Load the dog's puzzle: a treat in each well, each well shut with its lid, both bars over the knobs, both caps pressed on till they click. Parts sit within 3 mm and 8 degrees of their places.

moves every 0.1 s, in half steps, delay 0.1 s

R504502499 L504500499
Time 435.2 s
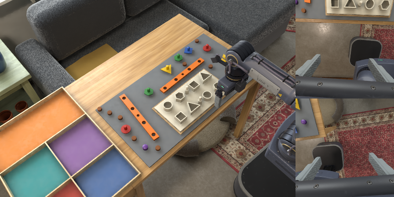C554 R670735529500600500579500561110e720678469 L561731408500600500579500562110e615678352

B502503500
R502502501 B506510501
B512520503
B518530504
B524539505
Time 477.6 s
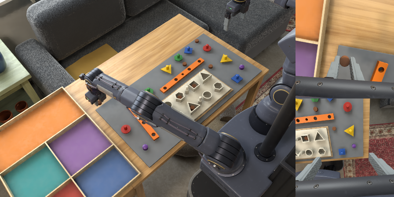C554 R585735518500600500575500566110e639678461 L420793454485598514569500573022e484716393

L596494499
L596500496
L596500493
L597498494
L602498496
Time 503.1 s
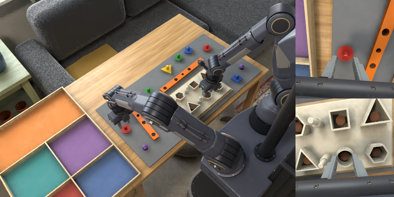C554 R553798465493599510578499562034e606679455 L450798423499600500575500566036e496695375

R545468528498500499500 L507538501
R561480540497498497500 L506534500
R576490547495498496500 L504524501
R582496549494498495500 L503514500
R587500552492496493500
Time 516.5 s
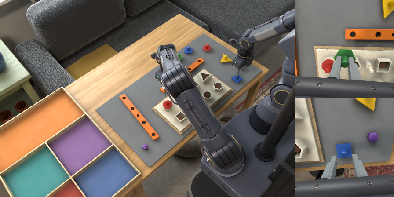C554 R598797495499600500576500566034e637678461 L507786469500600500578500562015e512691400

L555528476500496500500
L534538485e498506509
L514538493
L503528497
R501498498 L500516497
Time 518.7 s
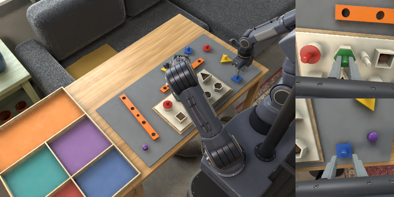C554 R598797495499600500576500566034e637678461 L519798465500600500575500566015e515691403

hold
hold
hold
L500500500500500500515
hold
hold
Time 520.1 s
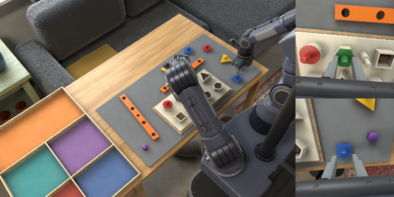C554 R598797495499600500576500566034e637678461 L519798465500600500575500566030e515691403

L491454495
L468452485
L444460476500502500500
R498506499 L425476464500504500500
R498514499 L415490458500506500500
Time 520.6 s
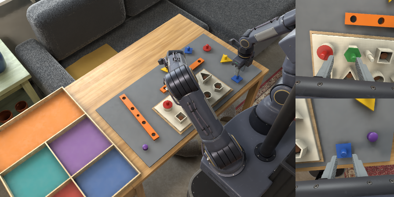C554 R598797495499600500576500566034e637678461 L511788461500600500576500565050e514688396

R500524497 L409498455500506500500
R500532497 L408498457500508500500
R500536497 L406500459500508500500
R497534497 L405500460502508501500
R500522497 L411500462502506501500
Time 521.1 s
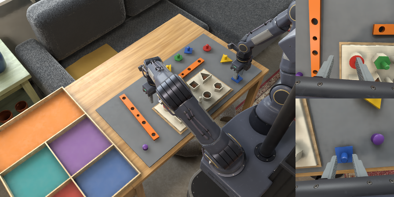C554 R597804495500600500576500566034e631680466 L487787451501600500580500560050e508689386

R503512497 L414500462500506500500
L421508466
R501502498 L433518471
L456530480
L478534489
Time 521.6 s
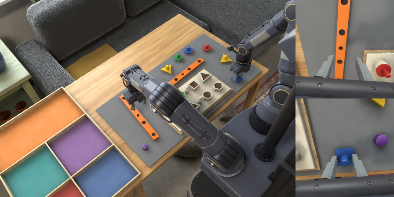C554 R597807494499600500576500566034e628681468 L467790442501600500582499557050e501692383

L494528495
L500516497
R501498498
hold
hold
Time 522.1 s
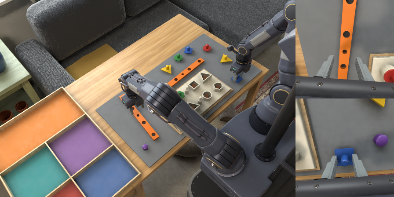C554 R597807494499600500576500566034e628681468 L466795441500600500582500557050e499695384

R501498498500500500477
L501500498
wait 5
R501500498500500500495
hold
hold
R501492498
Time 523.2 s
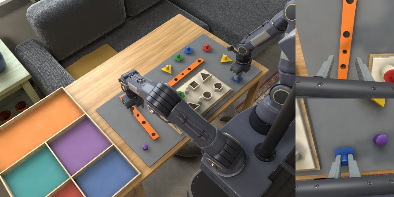C554 R597807494500600500576500566015e628681468 L466795441500600500582500557050e499695384

R501482498
R502464501
R502450501
R498432499
R491424492
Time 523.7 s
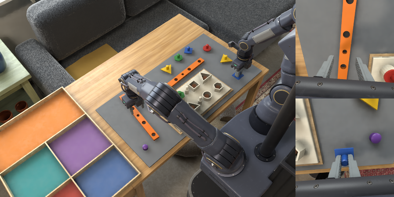C554 R597799494499600500576500566015e634679464 L466795441500600500582500557050e499695384

R470432474
R449452455
R433476442
R425490437
R423500436500498500500
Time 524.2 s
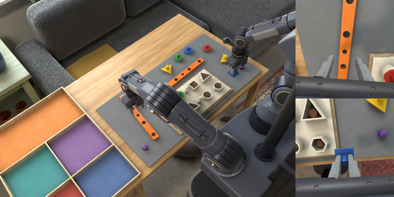C554 R586786485500600501576500566015e640677457 L466795441500600500582500557050e499695384

R422500438
R420502439
R422502440
R420500439
R420498439
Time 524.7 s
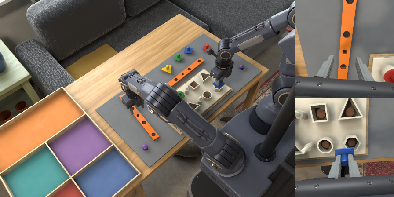C554 R565787469500600501575499566015e626677459 L466795441500600500582500557050e499695384

R422496438499498502500
R425496437
R423494439
R420496439
R420498439
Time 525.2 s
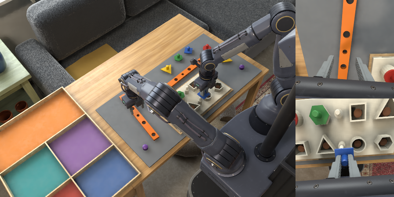C554 R545786454500600500575500567015e608679456 L466795441500600500582500557050e499695384

R422498438
R422500438
R425504437
R434516448
R446526458
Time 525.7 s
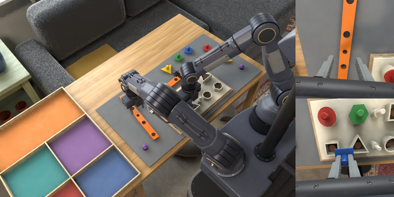C554 R523787437500600501575499567015e587685447 L466795441500600500582500557050e499695384

R470536477
R489540488
R500532497
R503518500
hold
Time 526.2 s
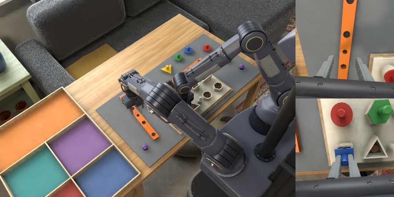C554 R518795433500600500574500567015e580689445 L466795441500600500582499557050e499695384

hold
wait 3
R503498503
hold
hold
hold
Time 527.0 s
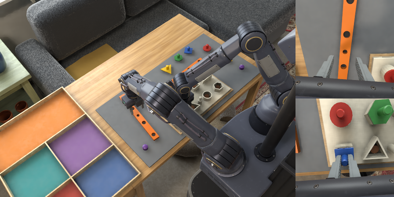C554 R519796434500600500575500567015e580689445 L466795441501600500582499557050e499695384

hold
R503500500
R501502498
R500504500500502500500
hold
R502504501
R502504501
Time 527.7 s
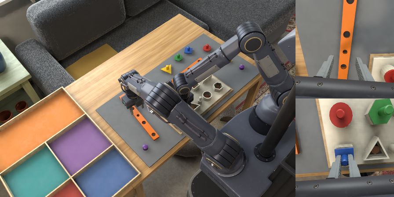C554 R518797434500600500575500566015e580690445 L465795441501600500582499557050e499695384

R504506501
R503506500
R504506498
R503506497
R501504498
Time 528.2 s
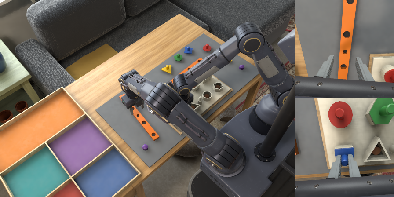C554 R519799434500600500575500566015e579690445 L466795441501600500582499557050e499695384

R501504498
R502504501
R503504500
R503498500
hold
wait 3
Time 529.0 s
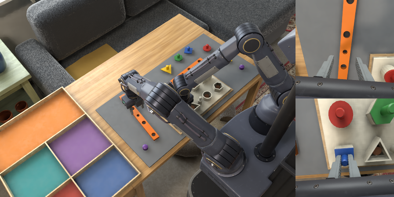C554 R518799434500600500575500566015e578691445 L465795441501600500582499557050e499695384

hold
R503500500500500500515
hold
hold
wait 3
R503490500500500500504
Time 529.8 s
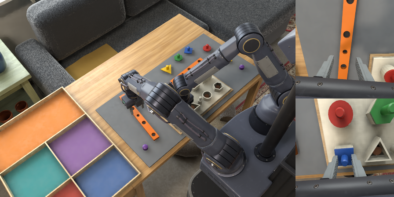C554 R519799434500600500575500566030e578691445 L466795441501600500582499557050e499695384

R503480500
R499464502
R498454509
R495452533
R494460556500498500500
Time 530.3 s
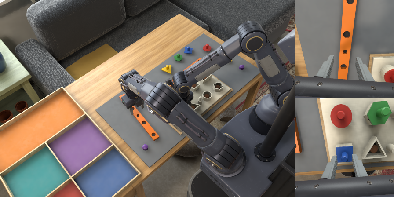C554 R518793434500600500575500566034e581689445 L466795441501600500582499557050e499695384

R493474576500494500500
R490488584500490500500
R489496586500484500500
R489500583500480500500
R489500583502474501500
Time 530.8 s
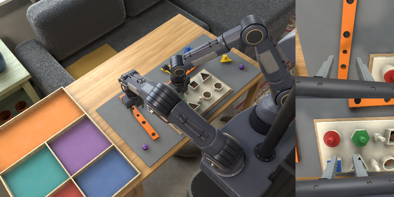C554 R515787453500600500570500571034e583689454 L466795441500600500582499557050e499695384

R489500583502470501500
R488498585500468500500
R489498586500466500500
R489498586500464500500
R489498586502464501500
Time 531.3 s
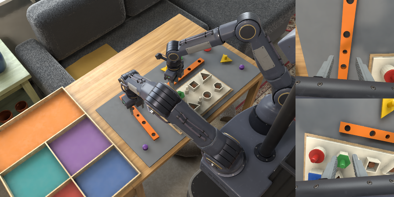C554 R512787474500600500549500587034e582695466 L466795441500600500582499557050e499695384

R489498583502466501500
R489498583500466500500
R492498583500468500500
R493500584500472500500
R492500583502474501500
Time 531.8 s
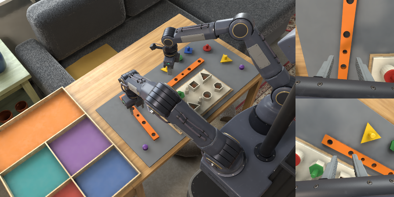C554 R508787498500600500518500598034e580706478 L466795441500600500582499557050e499695384

R489506577502480501500
R491524569502486501500
R493546557500490500500
R495566533
R497570513
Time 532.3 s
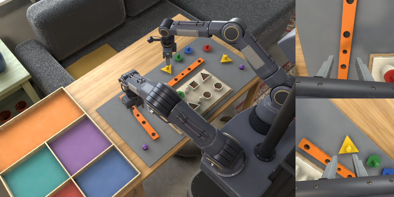C554 R506792515500600500504500600034e576716484 L466795441500600500582500557050e499695384

R500562500
R501548498502500501500
R501530498
R503516500
hold
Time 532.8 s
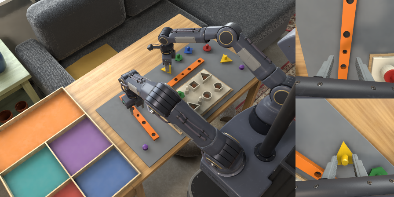C554 R505806517500600500503500600034e573723486 L466795441500600500582500557050e499695384

hold
hold
R501500498500500500478
hold
hold
hold
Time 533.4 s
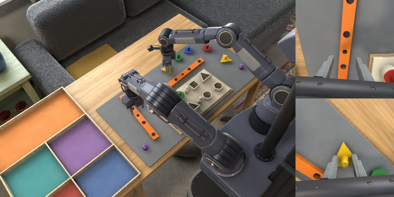C554 R505808517500600500503500600017e573723486 L466795441500600500582500557050e499695384

hold
R503498500500500500495
hold
R503498500500500500495
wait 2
R503488497
R503478497
R501462498
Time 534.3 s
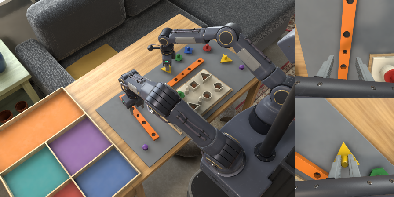C554 R505806517500600500503500600015e573723486 L466795441500600500582500557050e499695384

R502452501
R503436500
R505430494500502500500
R511432478500506500500
R518446460500510500500
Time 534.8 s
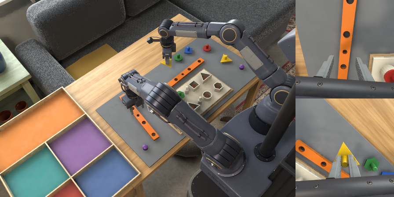C554 R505792516500600500504500600015e575717484 L466795441500600500582500557050e499695384

R527466444500516500500
R531486434500520500500
R533498431500526500500
R533498425500530500500
R532498430498532499500
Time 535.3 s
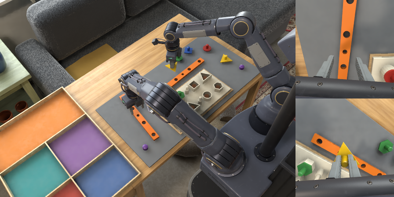C554 R512786501500600501522499598015e582703478 L466795441501600500582499557050e499695384

R529498430497532500500
R528498431499534502500
R529496430500534500500
R529496430500534500500
R529498430500534500500
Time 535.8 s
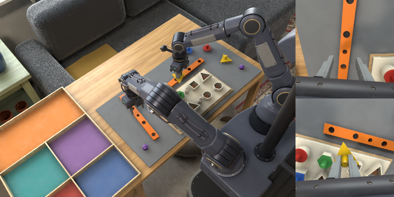C554 R519786483500600500549500587015e588693470 L466795441501600500582499557050e499695384

R530500428500532500500
R532500430500528500500
R533500431498526499500
R532498432498522499500e518482476
R531498431500516500500
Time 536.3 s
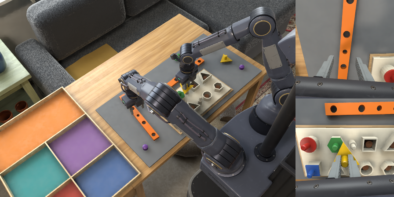C554 R527786465500600500571500571015e593686460 L466795441501600500582499557050e499695384

R529500430500510500500
R526512433
R524526442500502500500
R517538465
R509540484
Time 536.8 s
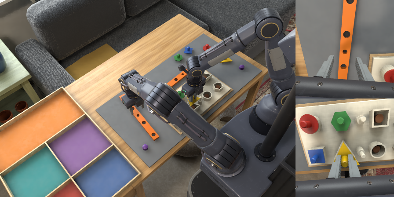C554 R533790449500600501575499566015e595683454 L466795441501600500582499557050e499695384

R504530495
R501514498
R503506500
hold
hold
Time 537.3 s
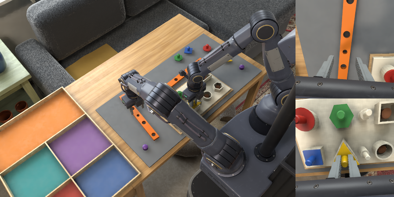C554 R534796448500600501575500566015e592684453 L466795441500600500582499557050e499695384

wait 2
R503500500
R503502500
R503504500
R501504498
R501506498
R501506498
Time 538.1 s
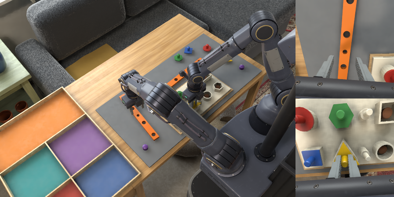C554 R534797448500600501575500566015e591684453 L466795441500600500582499557050e499695384

R503508500
R503508500
R503506500
R503504500
R503504500
